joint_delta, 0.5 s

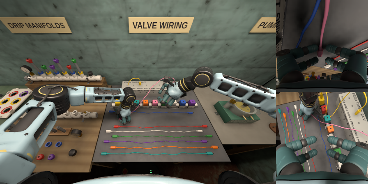R joints 81 67 -82 122 100 -57 65, 438 -120 189, 16 57 -81, 97 -26 0, 22, tips 19 -19 109, 19 19 109, -19 19 109, -19 -19 109. L joints 79 21 -107 88 85 -88 106, 401 111 0, -20 28 -94, -81 -59 0, 15, tips 19 15 108, 19 -16 108, -19 -16 109, -19 16 109. Torso joints 694. Base. Head 0 49. Camera 129 -1 592, 66 0 -75, 0 -100 0

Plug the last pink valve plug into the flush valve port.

R501499500499501499500501t500501500i500500500m500500500r500500500 L496495497491500500498487t500493501i500506501m500509500r500491500 B500500500
